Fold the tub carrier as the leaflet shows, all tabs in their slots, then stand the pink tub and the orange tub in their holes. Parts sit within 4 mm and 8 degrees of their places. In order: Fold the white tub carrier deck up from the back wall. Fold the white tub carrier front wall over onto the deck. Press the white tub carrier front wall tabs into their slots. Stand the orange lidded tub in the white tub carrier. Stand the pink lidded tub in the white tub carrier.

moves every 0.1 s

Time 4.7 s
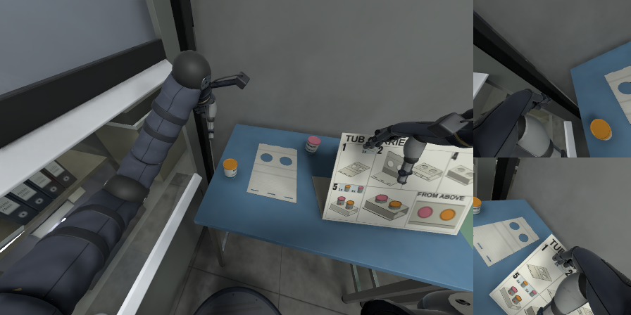C546 R593575322500600500491500600096t515488623i521606624m504606625r487607622l472604602e626512225 L480577364500600500509500400096t515512623i521394624m504394625r487393622l472396602e435585306

hold
B501500495
B503500482
B505500465
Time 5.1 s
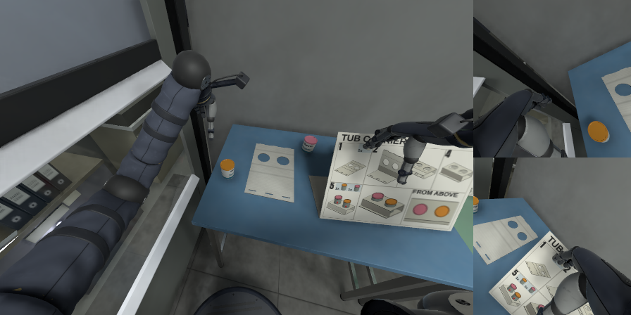C546 R593575322500600500491500600096t515488623i521606624m504606625r487607622l472604602e626513225 L480577364500600500509500400096t515512623i521394624m504394625r487393622l472396602e435585306

R502500500 L502500500 B507500450
R503500499 L503500500 B509499439
B510499433
B510499434
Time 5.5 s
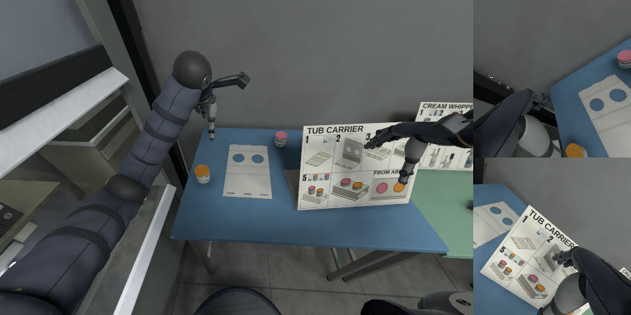C546 R593575322500600500491500600096t515488623i521606624m504606625r487607622l472604602e625513227 L480577364500600500509500400096t515512623i521394624m504394625r487393622l472396602e433585304

B509499440
B508500449
B506500463
R499500500 B503500479
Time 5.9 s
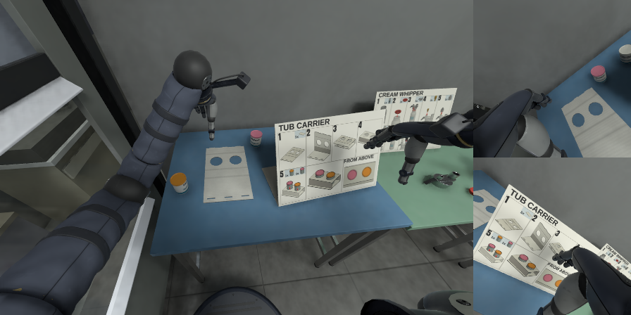C546 R593575322500600500491500600096t515488623i521606624m504606625r487607622l472604602e625513225 L480577364500600500509500400096t515512623i521394624m504394625r487393622l472396602e434584305

R498500500 L498500500
R497499500 L497499499
R498499500
hold
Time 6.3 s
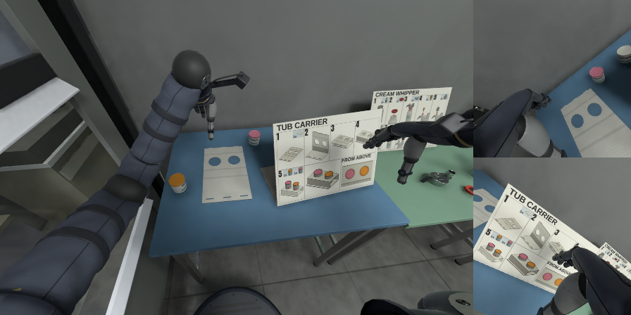C546 R593575322500600500491500600096t515488623i521606624m504606625r487607622l472604602e626513225 L480577364500600500509500400096t515512623i521394624m504394625r487393622l472396602e435585306

hold
hold
L500500500
hold
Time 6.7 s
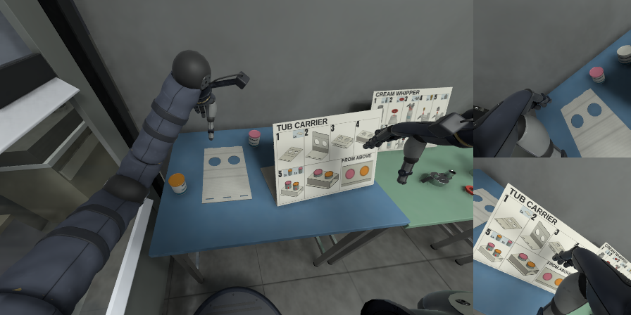C546 R593575322500600500491500600096t515488623i521606624m504606625r487607622l472604602e626513225 L480577364500600500509500400096t515512623i521394624m504394625r487393622l472396602e435585306

hold
hold
R500502500 L500502500
R500506500e500507500 L500506500e500507500
R500513500e500514500 L499513500e500514500
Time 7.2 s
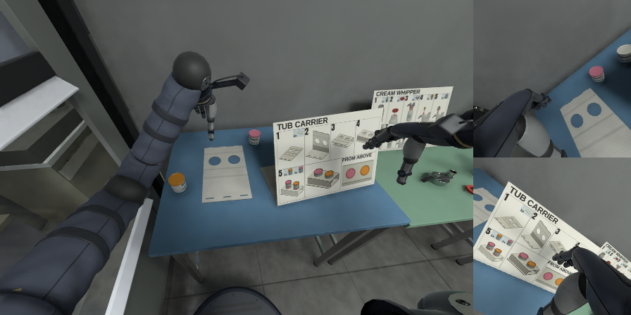C546 R593576322500600500491500600096t515488623i521606624m504606625r487607622l472604602e626512225 L480577364500600500509500400096t515512623i521394624m504394625r487393622l472396602e435584306

R500520500e500519500 L500520500e500519500
R500525500e500520501 L500525500e499523499
R499525500e500521501 L500525500e499524499
R500523500e500522500 L500523500e500523500
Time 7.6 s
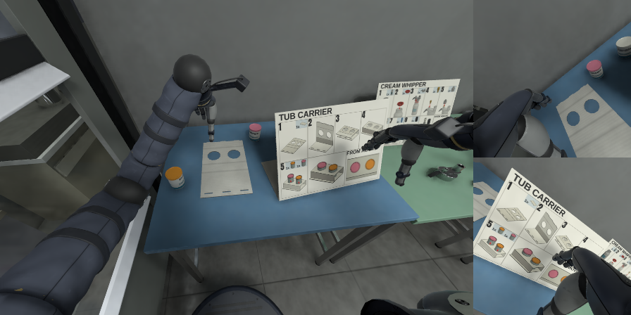C546 R592577322500600500491500600096t515488623i521606624m504606625r487607622l472604602e626511225 L480579364500600500509500400096t515512623i521394624m504394625r487393622l472396602e435584306

R500522499e500523500 L500522499e500522500
R500521499e500522500 L500521499e500521500
R500520500e500521500 L500520500e500520500
R500520500e500521500 L500520500e500521500
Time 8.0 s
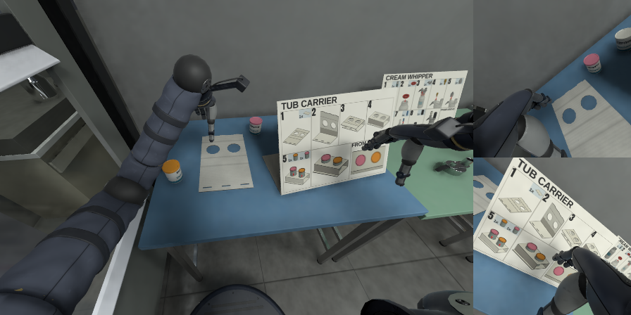C546 R593577322500600500491500600096t515488623i521606624m504606625r487607622l472604602e626512225 L480579364500600500509500400096t515512623i521394624m504394625r487393622l472396602e435585306

R500520500e500521500 L500520500e500521500
R500520500e500521500 L500520500e500521500
R500520500e500521500 L500520500e500521500
R499518500e500521499 L499517500e501519501
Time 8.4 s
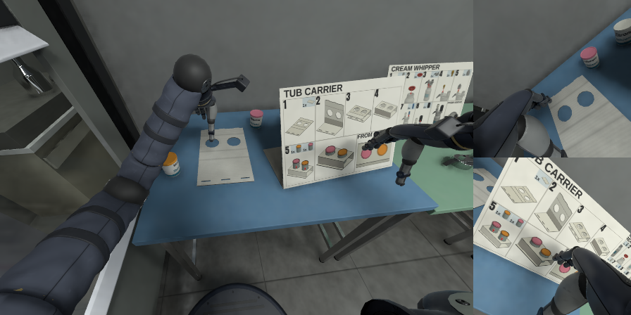C546 R593577322500600500491500600096t515488623i521606624m504606625r487607622l472604602e626512225 L480579364500600500509500400096t515512623i521394624m504394625r487393622l472396602e435584306

R499511500e499517499 L499511500e501513502
R500504500
hold
hold
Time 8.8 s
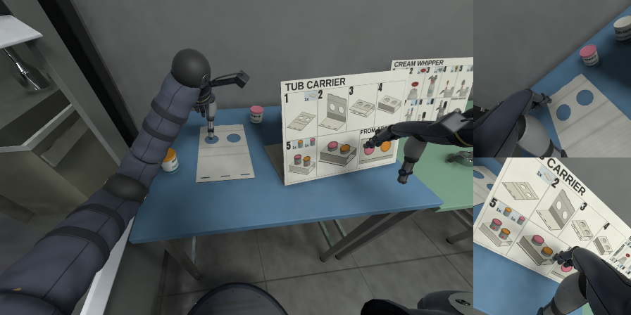C546 R593575322500600500491500600096t515488623i521606624m504606625r487607622l472604602e626512225 L480577364500600500509500400096t515512623i521394624m504394625r487393622l472396602e435584306

L500502500
hold
hold
Li499500500m500508500r500502501
Li497500500m500530494r500525500l501510505
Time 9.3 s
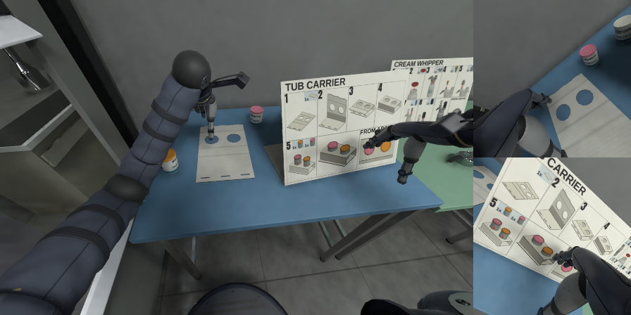C546 R593575322500600500491500600096t515488623i521606624m504606625r487607622l472604602e626512225 L480577364500600500509500400096t515512623i521394624m504396625r487393622l472396602e435584306

Li495500500m501553474r501555484l504540505
Li495500500m502551453r502559458l507562483
Lm502529458r502537446l506551456
Lm501509476r501512463l503523457
